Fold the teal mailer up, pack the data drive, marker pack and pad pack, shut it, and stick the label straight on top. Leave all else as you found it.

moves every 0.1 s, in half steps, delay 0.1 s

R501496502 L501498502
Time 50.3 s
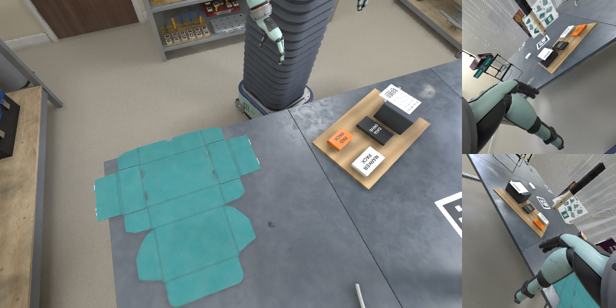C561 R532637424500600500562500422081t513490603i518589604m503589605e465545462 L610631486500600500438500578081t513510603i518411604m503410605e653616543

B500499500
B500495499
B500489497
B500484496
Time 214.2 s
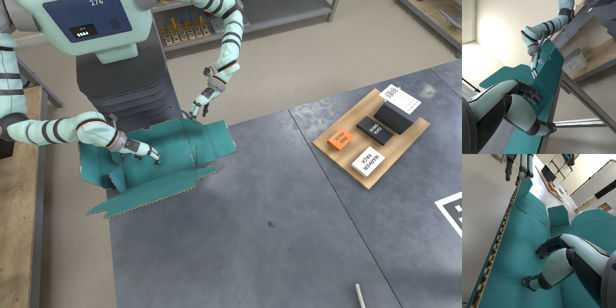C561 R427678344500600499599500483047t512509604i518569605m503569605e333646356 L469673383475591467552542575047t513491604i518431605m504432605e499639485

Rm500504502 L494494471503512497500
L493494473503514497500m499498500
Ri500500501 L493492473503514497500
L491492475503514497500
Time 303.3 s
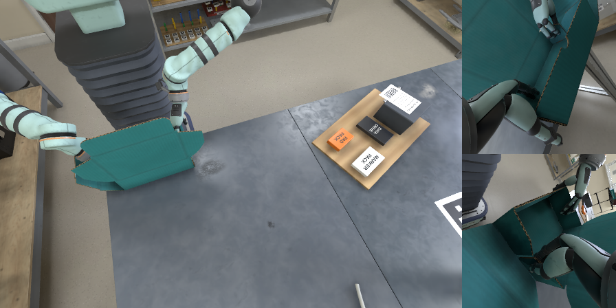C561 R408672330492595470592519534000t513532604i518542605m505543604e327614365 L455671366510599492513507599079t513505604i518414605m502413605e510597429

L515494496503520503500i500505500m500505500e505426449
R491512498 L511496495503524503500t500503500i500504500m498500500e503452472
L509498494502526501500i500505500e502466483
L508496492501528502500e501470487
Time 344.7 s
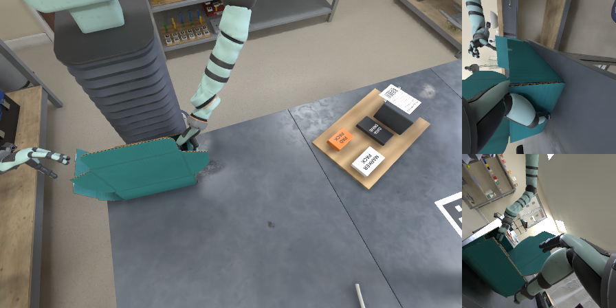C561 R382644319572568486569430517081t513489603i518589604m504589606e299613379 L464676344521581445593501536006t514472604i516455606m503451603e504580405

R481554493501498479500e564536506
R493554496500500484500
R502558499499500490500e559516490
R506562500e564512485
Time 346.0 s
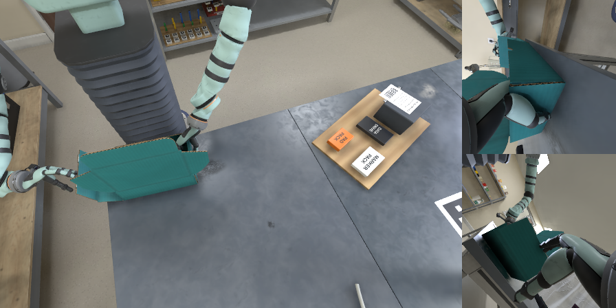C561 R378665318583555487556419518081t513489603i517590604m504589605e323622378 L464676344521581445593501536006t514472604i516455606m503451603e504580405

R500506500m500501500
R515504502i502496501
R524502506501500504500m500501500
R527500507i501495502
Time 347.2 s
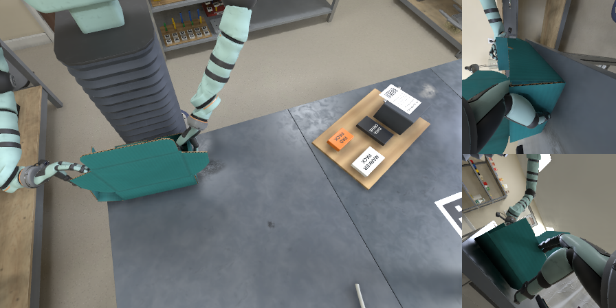C561 R389662321582556487558420518081t513489603i518587605m504589605e324626383 L464676344521581445593501536006t514472604i516455606m503451603e504580405

R534492510i500498500
R534494510i500498500
R534496510i501499500
R533498508
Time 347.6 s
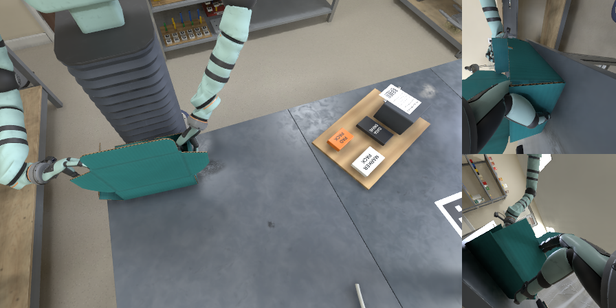C561 R395660323582556487558420518081t513489603i518588604m504590605e327627385 L464676344521581445593501536006t514472604i516455606m503451603e504580405

R531498508
R531500508
R532504510i500497501
R531504508i500496501
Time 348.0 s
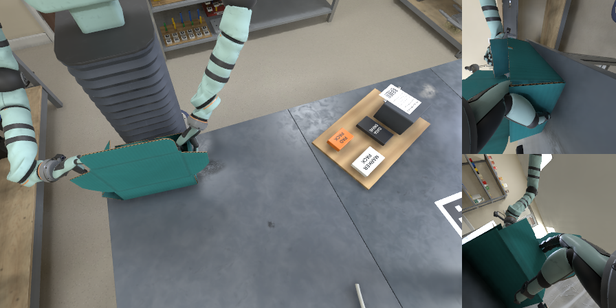C561 R402660324582556487558420518081t513489603i518589604m504590605e330628386 L464676344521581445593501536006t514472604i516455606m503451603e504580405

R527504507i500494501
R525506508i500495501
R522510504i500495501
R518516504i500495501
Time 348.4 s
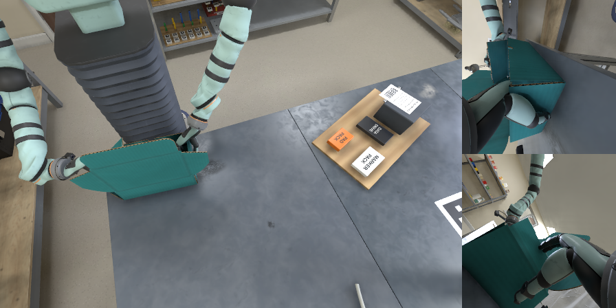C561 R408662326582556487558420518081t513489603i518585605m504590605e334628386 L464676344521581445593501536006t514472604i516455606m503451603e504580405

R518518504i500494502
R516516506i500494502
R514512505i500494502
Ri500495501
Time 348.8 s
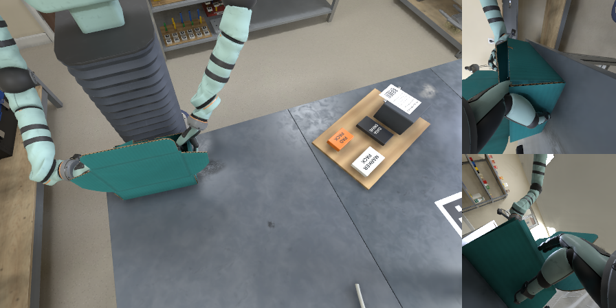C561 R412665327582556487558420518081t513489603i517582606m504590605e338628385 L464676344521581445593501536006t514472604i516455606m503451603e504580405

hold
Ri501498500
hold
R502500499499502502500t500505501i501502500m500495500
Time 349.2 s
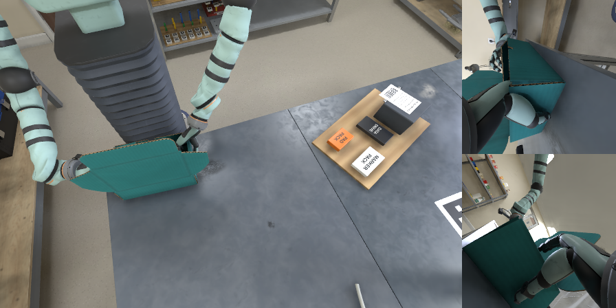C561 R413666327582556487558420518081t513489603i517579606m504590605e339628385 L464676344521581445593501536006t514472604i516455606m503451603e504580405

R502500499496502507500i500504499
R502500501495502512500t500505501i500504499m500495500
R504500501495502512500t500507500m500495500
R504500501493502512500t500506500m500495500
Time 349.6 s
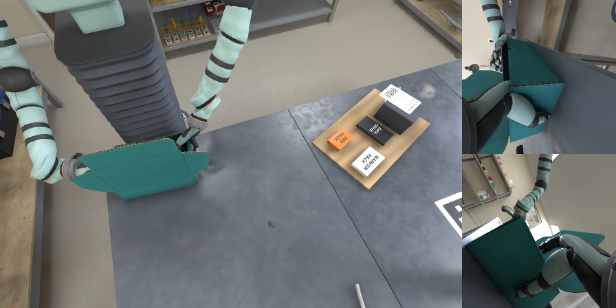C561 R413666327578561484563424519077t513495604i517584605m504584605e337629386 L464676344521581445593501536006t514472604i516455606m503451603e504580405

R504502501493502514500t500505500m500495500
R504504501494504516500t500506500m500495500e483502505
R504504501492504517500t500506500m500495500
R502502501492502515500t500506500m499500500
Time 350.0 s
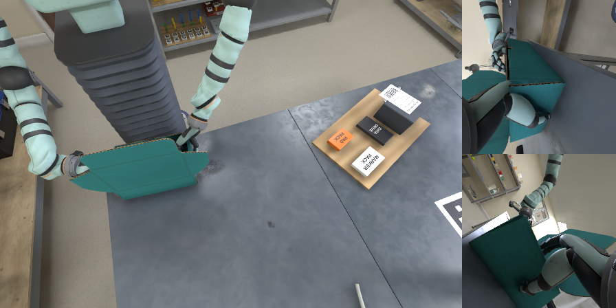C561 R413667327570568479571433521068t513502604i517585605m504579605e334629388 L464676344521581445593501536006t514472604i516455606m503451603e504580405

R502502501493502514500t500502500i500498500m500499500
R504504501494502516500t500505500i500495501m500498500e485498498
R504504501492502517500t500506500i500494501m500497500
R502502501493500514500t500507500i500494501m500497500
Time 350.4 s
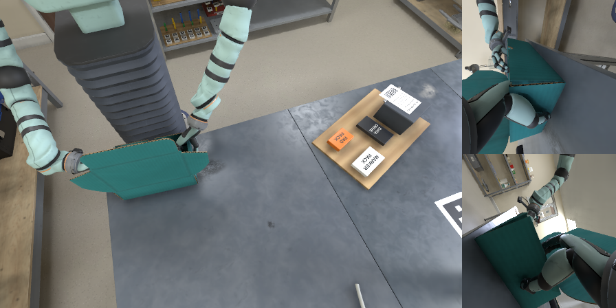C561 R413668327563574475578442523063t513505604i517584605m503578605e331629389 L464676344521581445593501536006t514472604i516455606m503451603e504580405

R502502501493500512500t500507500i500494501m500497500
R502500499493502512500m500497500
R502500499495502512500t500506500i500495500m500497500
R502500499496500507500i500495500
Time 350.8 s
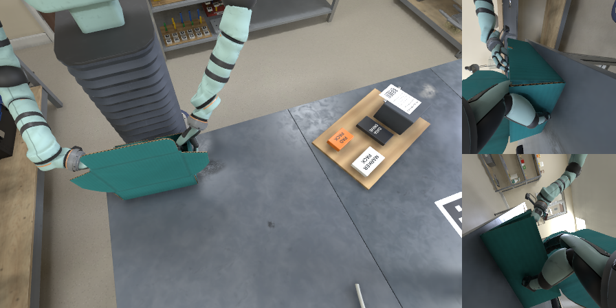C561 R413669327554579470584452526055t513510604i517579606m503575605e329629389 L464676344521581445593501536006t514472604i516455606m503451603e504580405

Rt501506500m500498500
R500500500501500502500i500495500m500498500
Rm500498500
Rm500497500
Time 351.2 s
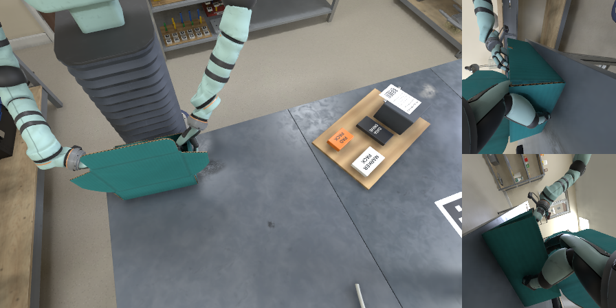C561 R413670327552580469585455526052t513511605i517578605m503573605e329629388 L464676344521581445593501536006t514472604i516455606m503451603e504580405

Rt500506500
R502500501497500503500i500495501
R502502501496502507500t500506499
R502502501494502510500
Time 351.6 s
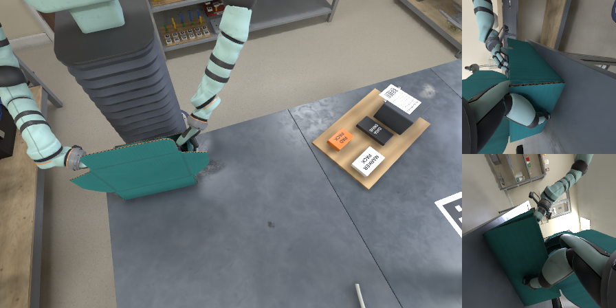C561 R413670327551580467586457527050t512512605i517577606m503572605e328629388 L464676344521581445593501536006t514472604i516455606m503451603e504580405

R502502501494500510500i501496500m500498500
R502504501494500510500t501505500i501496500m500498500
R504504501493502512500t501505500m500498500
R502504501493502512500
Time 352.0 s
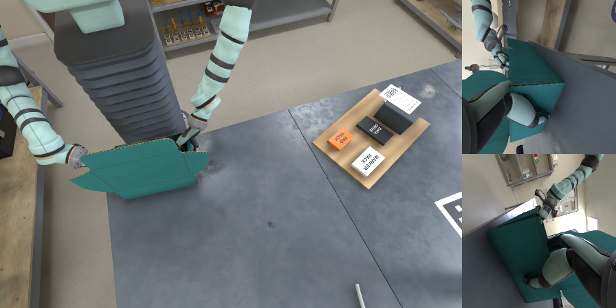C561 R413671327544582463589465528046t512514604i517574606m503570605e327629388 L464676344521581445593501536006t514472604i516455606m503451603e504580405

R502504501493500512500t501506500i500496500m500498500
R502504501491500513500
R500506500491500513500
R500506500491500513500t502507499i500495500m500497500
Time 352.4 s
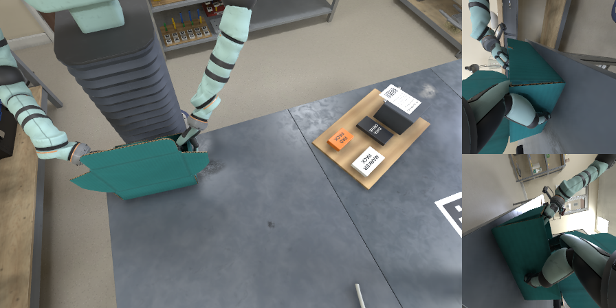C561 R413671327536583458592475529042t512516605i517573606m503569605e327629388 L464676344521581445593501536006t514472604i516455606m503451603e504580405

R500506500491500513500t502507499i500494500m500496500
R500506500492500515500t502508498i500493499m500496499
R500506500492500515500t501510498i500493499m500496499
R499504502491500513500t501510498i500493499m500496499
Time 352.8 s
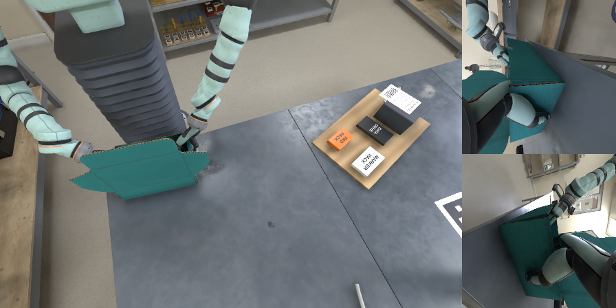C561 R412673327529583453594485530036t513519604i517569605m503565605e327629388 L464676344521581445593501536006t514472604i516455606m503451603e504580405

R499504502490500511500t501511498i500493500m500496500
R498504501490498511500t502511498m500496500
R498502499491498513500t502511498i501494500m500496500
R499502498493498512500t503511497i501494499m500496499
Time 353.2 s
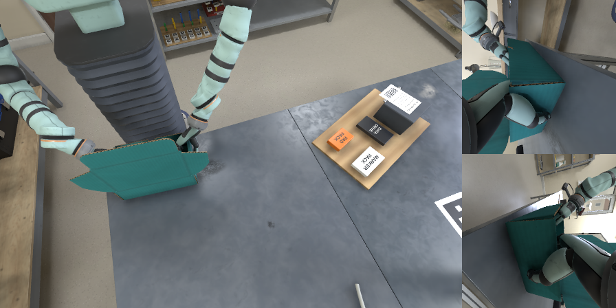C561 R411673327521581446595497532025t512525603i517564605m503561605e327629389 L464676344521581445593501536006t514472604i516455606m503451603e504580405

R500502500494498510500t502510498i500493499m500496499
R498502501494498510500
R498504499494498510500
R498504499496498507500i500493499m501497500
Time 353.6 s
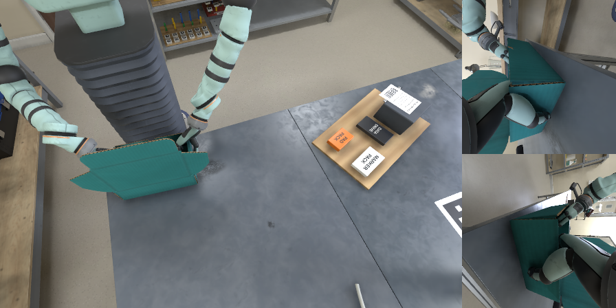C561 R410674327516580442594505533021t513527603i517563605m503559604e328629389 L464676344521581445593501536006t514471604i516455606m503451603e504580405

hold
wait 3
Rt502512496i501490498m500495498
R496502499502500499500t503521491i500484496m500492497
R495502497501500498500t503522491i500483496
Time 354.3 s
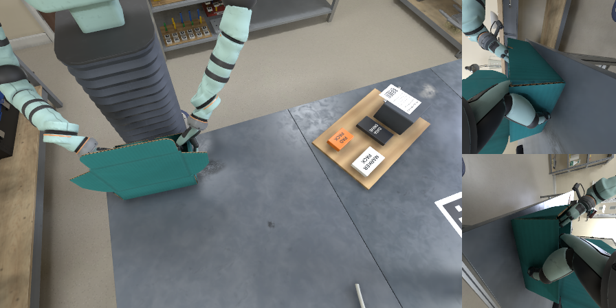C561 R410674327515580441594507534021t513527603i517563605m504559605e328629389 L464676343521581445593501536006t514471604i516455606m503451603e504580405

R495502497501500498500t503523490i500482495m500491497
R496500499t503523490
R496500499499500498500t503523489i500481495m501490497
Rt503524489
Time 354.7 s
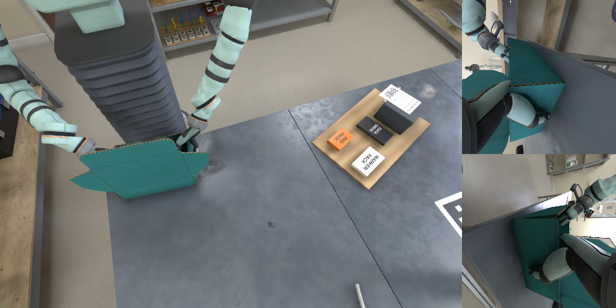C561 R410674327517580442594505534018t513529603i517561605m503558604e327629389 L464676343520581445593501536006t514471604i516455606m503451603e504580405

hold
Rt503525488i500480494m500489496
hold
hold
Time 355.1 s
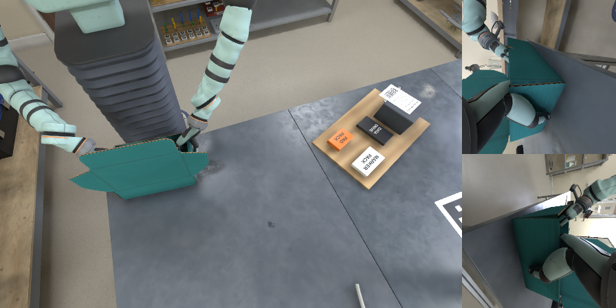C561 R410674327518579442594504534016t513530603i517560605m503557604e327629389 L464676343520581445593501536006t514471604i516455606m503451603e504580405

R499500498t503527487i500480494m501489497
hold
hold
Rt504527486i499487495m500493498
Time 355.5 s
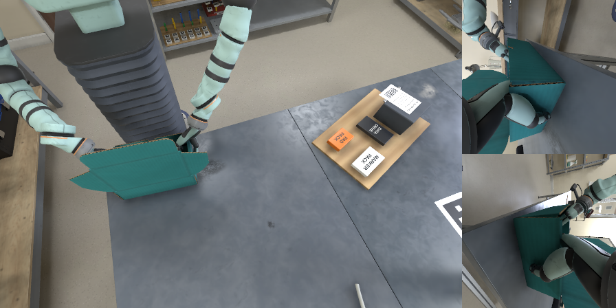C561 R409674327517580442594504533004t513534602i518550603m504550603e327629389 L464676343520581445593501536006t514471604i516455606m503451603e504580405

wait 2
Rm500493497
R504500501t503524488i500489496m500494497
R504506501t503520490i501492497m500495498
R507514502t503518492i501493498m500496498
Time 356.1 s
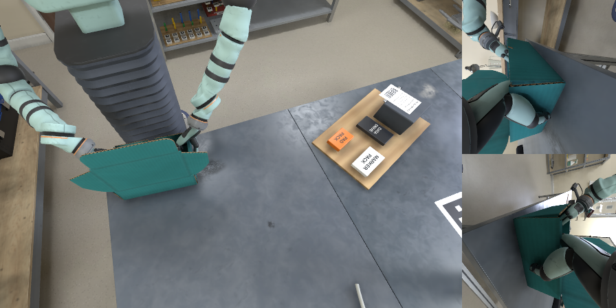C561 R409674326516580442594505533004t513534603i516551603m504550603e327629389 L464676343520581445593501536006t514471604i516455606m503451603e504580405

R505518503t503517493i501495499
R504520501i500495498m500498499
R504522501t503517493m500498500
R502522501500498500500i499496499m500499500
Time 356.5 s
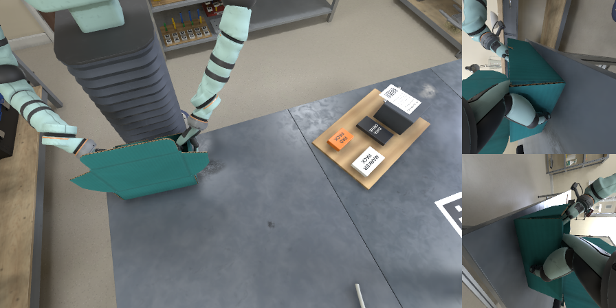C561 R409675327517580442594504533005t511532603i518550603m504549603e327629389 L464676344521581445593501536006t514472604i516455606m503451603e504580405

R502522499t504517493
R502522499t504516493i500497499 L501512498
R502524499t505516494
hold
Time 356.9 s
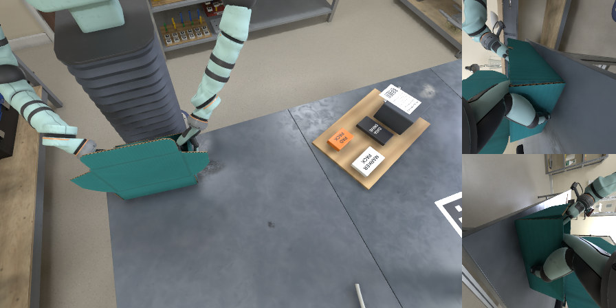C561 R409675327516581444594504533005t510532603i517550603m504549603e328629389 L464676344521581445593501536006t514472604i516455606m503451603e504580405

R502524499t505516494
R502526499
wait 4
R501526498
hold
hold
R500518500 L501504498
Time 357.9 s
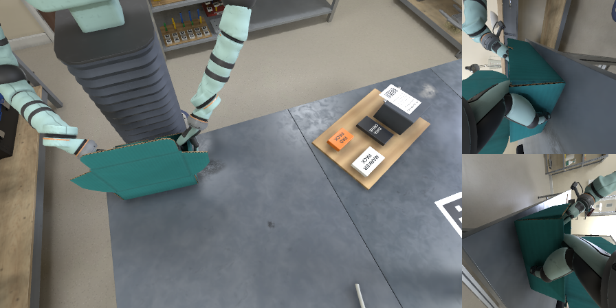C561 R410675327516582444595504532005t510531603i517549603m504549603e328629388 L464676344521581445593501536006t514472604i516455606m503451603e504580405

R498510501 L502496499
R499504502 L501492498
R499498504 L499488498
R497494505 L496486501
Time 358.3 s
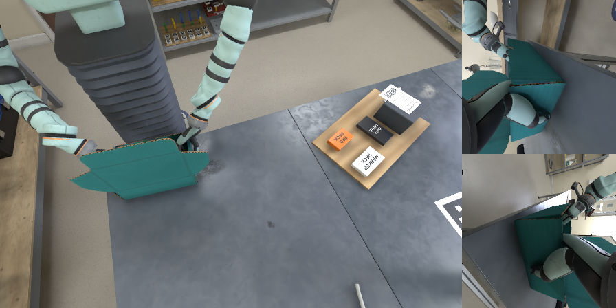C561 R409675327516581444594504533005t511532603i518550603m504549603e327629389 L464676343521580444593501536006t514471604i516455606m503451603e504579405

R495492505 L492486502
R491490505t503516494i500495499m500497499 L490488501t500488496i501510496m500498501
R488488501 L485488498t501486495i501512495m500499500
R485488500t502512496i500495499 L481488497t501488496i501510496
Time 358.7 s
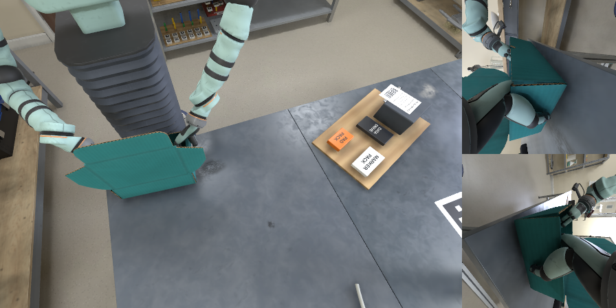C561 R408674327516580443594505533005t512533603i518551604m503550604e325629390 L463673343521579442593501536007t513472604i517455606m503450603e504577405

R481490497t501511497i499496499m500498500 L478490496t501485495i499511495
R480490495t502513495i499495498 L478494494t501483494i498512495m500501500
R480490495t502515494i499494498m500497499 L476494494t502481493i498514494
R478492494t502516493 L476494494t502483494i500512495
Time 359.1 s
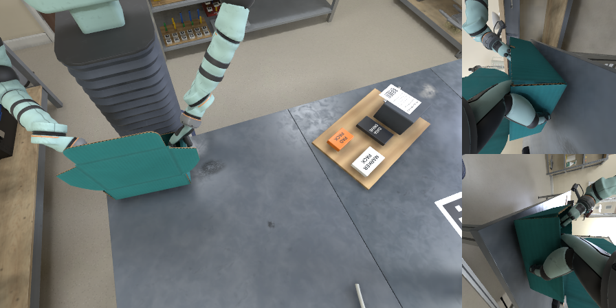C561 R404672326517580442594504533005t512532604i517551604m503550604e322628389 L459672342521579442593501536006t513472604i516455606m503450603e502576402

R478494494t502517493i500492497m500495498 L476494494t503482493i501514494
R477496492 L473496493
R479496493 L476498494
R487496497t501517493 L485498498
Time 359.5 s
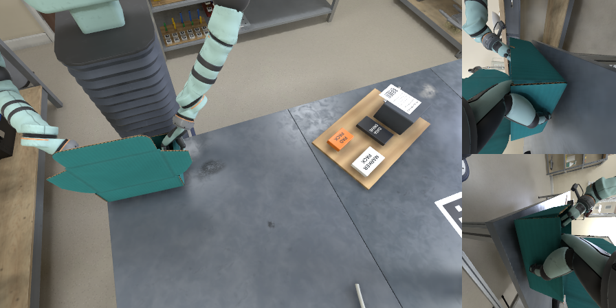C561 R399671324517580442594504533005t512533604i517551604m503549604e318627388 L454671340521579442593502536006t515472604i521456606m503451603e499576398

hold
hold
hold
B500502500
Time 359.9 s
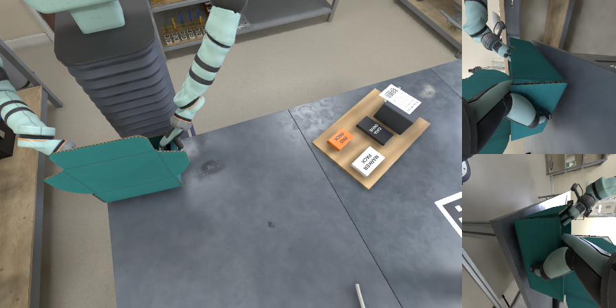C561 R397671324517580443594504533005t512533604i518551604m503549604e316626388 L453671340521578442593502536006t515472604i521456606m503451603e498576397

Li495514493 B501509500
B503518501
B504528501
Rt500516494m501495498 Lt501481492i494514493 B505537501
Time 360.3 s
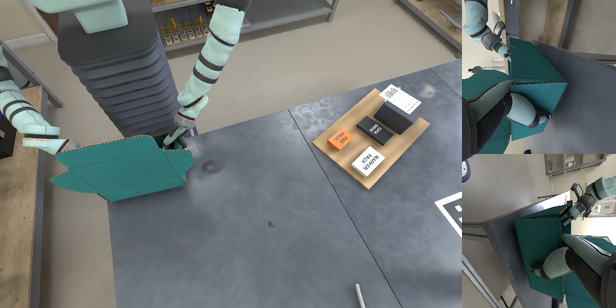C561 R402671324517580443594504534005t512533604i518551604m503549604e321626389 L457671341521578442593501536006t516472604i522457605m503451603e502576398

B507545501
B508551501
B508557502
Lt503481493i498514494 B508562502
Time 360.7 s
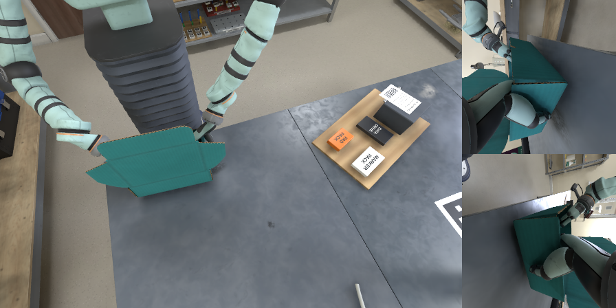C561 R425671328517580443594504534005t511533604i518551604m504549604e340626392 L480672345521579442593502536006t515472604i518456605m503451603e521576402

B509564502
B510565502
B509566502
Lt505481493i501513494 B509565502
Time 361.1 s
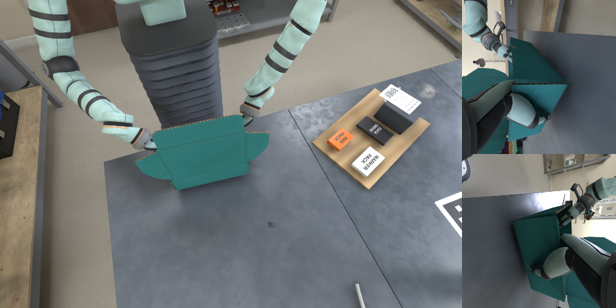C561 R454671334518580442594504535005t511533604i517551604m504549604e368626397 L509671351521579442593502537006t513472604i515455606m503451603e549576408

B509561502
B508557502
R496498501 B507551501
B507544501
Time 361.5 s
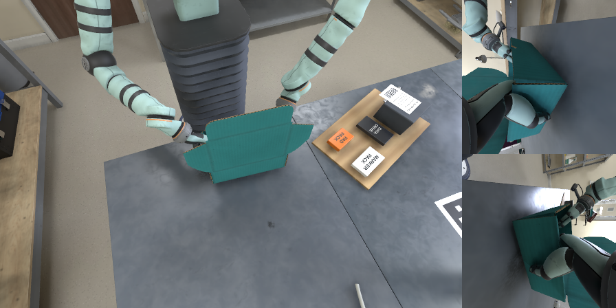C561 R482671339518580443594504535005t511533604i517551604m504549604e396626402 L537672356522579442593502537006t513472604i514455605m503451603e577576414

B505536501
B504528501
B503519501
B501509500
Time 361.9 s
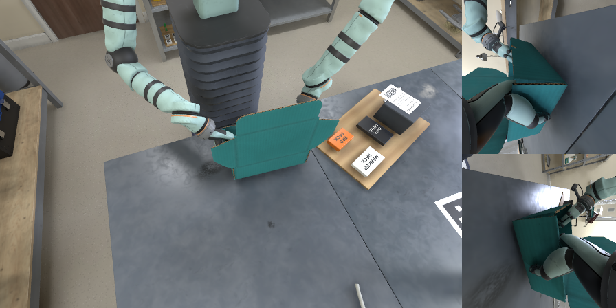C561 R497671342518580443593504535005t511533604i517551604m504549604e413626405 L552672359522579442593502537006t513472604i514455605m503451603e594575417

hold
hold
hold
hold
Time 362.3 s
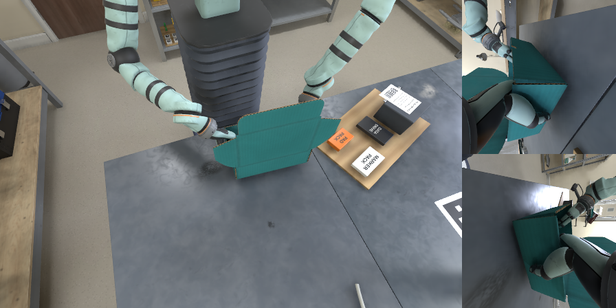C561 R497671342518580443593504535005t511533604i517551604m504549604e415626405 L552671360522579442593501537006t513472604i514455605m503451603e596575418

hold
R502498501
R501500502t499516493i500493498 L499500502
R499504502 L498504501
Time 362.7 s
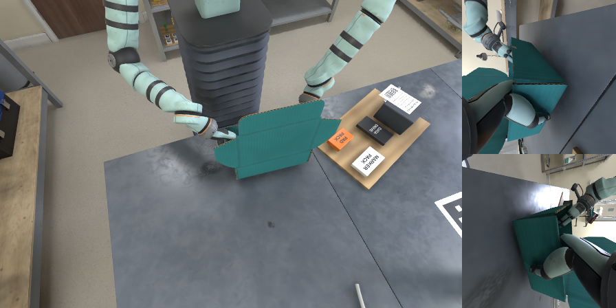C561 R497671342518580443593504535005t511533604i517551604m504549604e415626405 L552672360522579442593502537006t513472604i514455605m503451603e596576418

R499506502t499511496i500496499m500497499 L498506501
R499506502t499513495i500494498m500496498 L499506502
R501506502t499515494i500493497m500495498 L499506502t504482492
R501506504t500516493i499492497 L499508502
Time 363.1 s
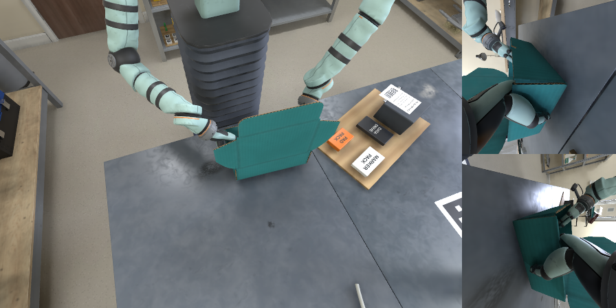C561 R497673342518580443593504535005t510533604i518551604m504550604e415627405 L552674360522579442593501537006t513471604i514455605m503451603e596577418

R499508504 L499508502
R499510502 L498506501
R499496502 L498494501
hold
